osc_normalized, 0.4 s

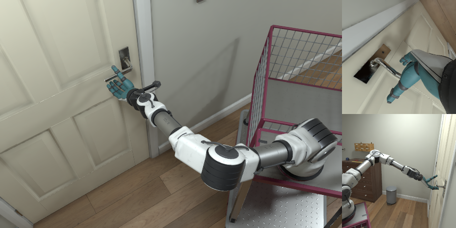R 141 -845 1020, -56 -80 22, -14 -17 -98, 96, tips 16 -15 122, 21 109 123, 4 107 125, -13 107 122. Camera 922 -460 2131, -51 -11 -85, -21 98 1

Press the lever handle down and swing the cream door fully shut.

[0.249, 0.350, -0.090, -0.011, -0.011, 0.000, -1.00, 0.000, 0.000, 0.000, 0.000, 0.000, 0.000, 0.000, 0.000, 0.000, 0.000, 0.000, 0.000]
